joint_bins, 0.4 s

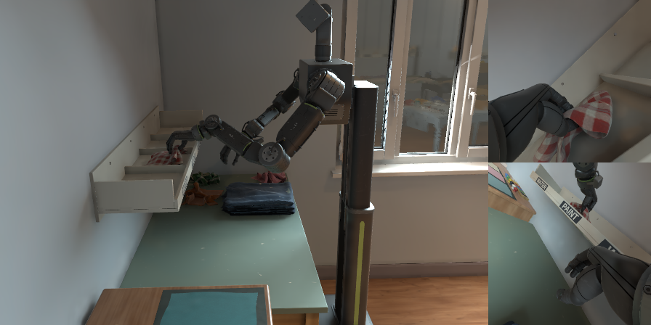R joints 25 58 -66 121 3 -31 53, 439 -125 266, 28 20 -94, 77 53 34, 30, tips 13 18 105, 18 61 105, 3 61 105, -10 61 102, -23 63 91. L joints 36 18 -41 95 -10 -59 48, 656 91 390, 52 0 -86, -86 1 -52, 2, tips 13 -30 104, 18 -45 106, 4 -45 106, -11 -43 103, -25 -45 93. Torso joints 941. Base. Camera 366 1733 867, 0 -95 -31, -100 0 -2

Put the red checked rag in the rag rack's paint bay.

128 128 128 128 128 128 128 96 128 128 128 128 128 128 128 128 128 128 128 128 128 128 128 124 130 128 134 126 125 129 124 128 139 129 128 118 127 128 118 127 129 120 127 129 119 127 128 128 128 128
